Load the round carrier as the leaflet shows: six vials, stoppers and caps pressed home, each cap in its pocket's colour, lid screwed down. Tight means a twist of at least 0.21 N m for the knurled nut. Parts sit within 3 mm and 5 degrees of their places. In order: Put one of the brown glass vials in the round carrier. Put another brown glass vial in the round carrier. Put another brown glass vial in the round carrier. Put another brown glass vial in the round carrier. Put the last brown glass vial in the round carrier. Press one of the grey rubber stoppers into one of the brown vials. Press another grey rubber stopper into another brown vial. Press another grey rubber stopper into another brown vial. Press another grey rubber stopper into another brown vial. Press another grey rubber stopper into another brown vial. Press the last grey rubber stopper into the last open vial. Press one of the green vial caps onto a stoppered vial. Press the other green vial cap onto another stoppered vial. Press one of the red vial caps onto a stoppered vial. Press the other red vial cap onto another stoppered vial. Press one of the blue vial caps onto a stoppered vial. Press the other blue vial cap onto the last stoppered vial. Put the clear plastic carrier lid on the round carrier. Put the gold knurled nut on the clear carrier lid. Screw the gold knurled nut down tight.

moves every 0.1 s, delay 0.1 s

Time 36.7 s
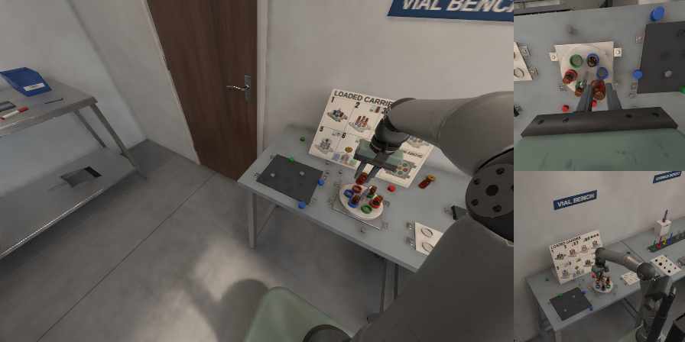C547 R589613343500600499414501551022e556526264

R499517500
hold
hold
hold
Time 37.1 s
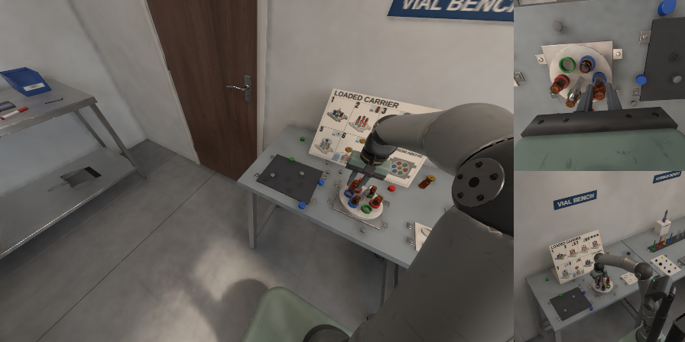C547 R588621344500600500414500551022e557527267

R500505500
R500510500
R500511500
R501509500
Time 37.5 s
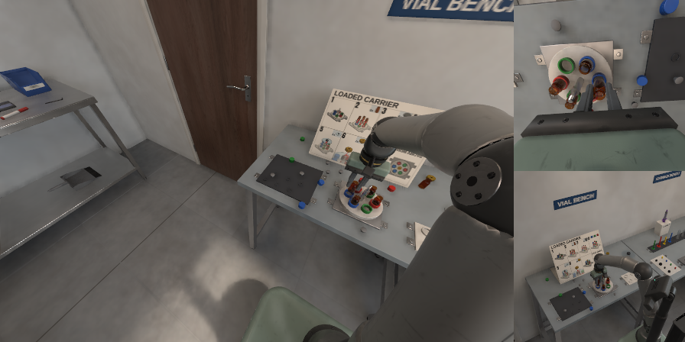C547 R588623344500600500414500551022e557528267

R501508500
R500507500
R500508500
R500509500
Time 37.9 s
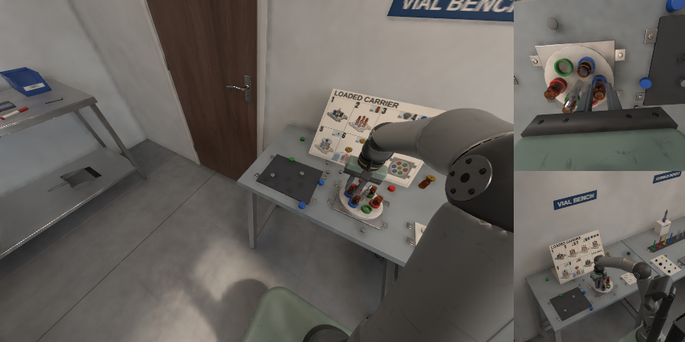C547 R588627344500600500414500551022e557528269

hold
hold
R500501500500500500515
R500501500500500500508
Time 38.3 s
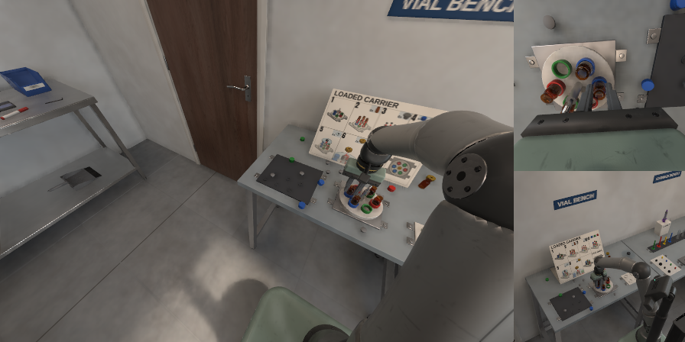C547 R588629344500600500414500551022e558529270

R500499500
R500488500
R500476500
R501466498
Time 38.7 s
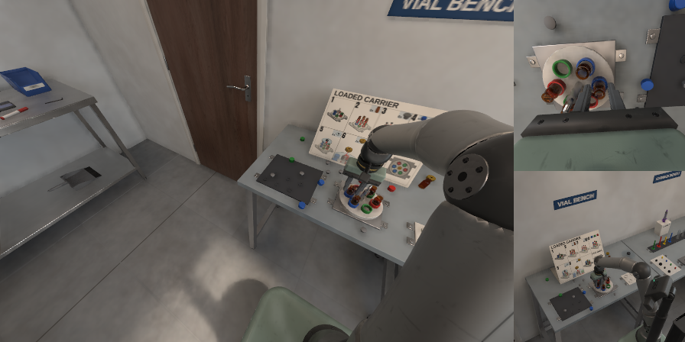C547 R588627344500600500414500551030e557528269

R505459495500500500509
R511456488
R517456481
R523460474
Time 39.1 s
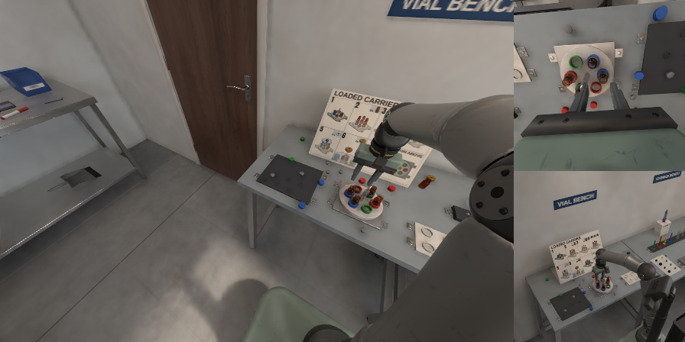C547 R591610341500600500414500551039e556525261

R527467469
R530474465
R532480464
R534485462
